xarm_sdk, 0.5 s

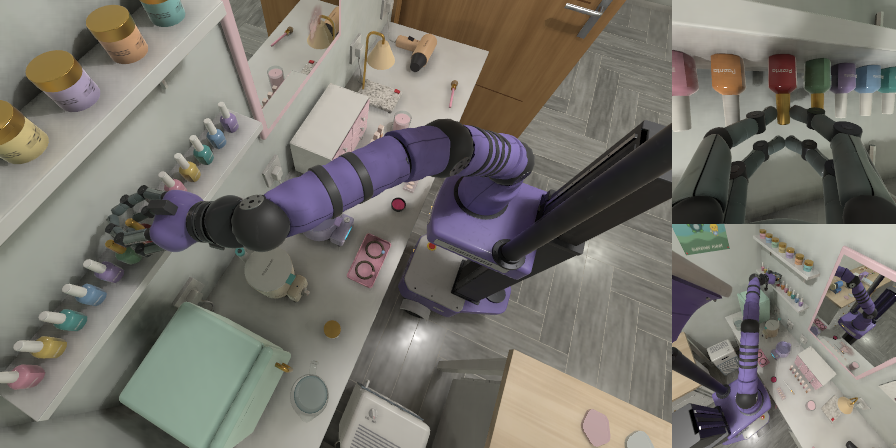R 638 577 545, 92 28 -29, -29 96 0, 11, tips 18 -14 146, 18 14 147, -18 8 144, -18 -7 144. Camera 239 618 1004, 19 -36 -91, -90 -44 -1
arm.set_servo_cartesian([638.2, 576.6, 544.9, 179.6, 72.9, -163.7])
arm.set_gripper_position(77)
arm.move_thumb(18.0, -13.9, 146.5)
arm.move_index(18.4, 13.6, 146.6)
arm.move_middle(-18.4, 8.0, 144.3)
arm.move_ring(-18.4, -6.6, 144.3)

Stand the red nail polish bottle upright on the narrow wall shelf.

arm.set_servo_cartesian([601.3, 568.8, 553.8, 180.0, 72.2, -163.3])
arm.set_gripper_position(157)
arm.move_thumb(18.0, -20.6, 146.5)
arm.move_index(18.4, 20.1, 146.6)
arm.move_middle(-18.4, 17.6, 145.3)
arm.move_ring(-18.4, -17.2, 145.2)
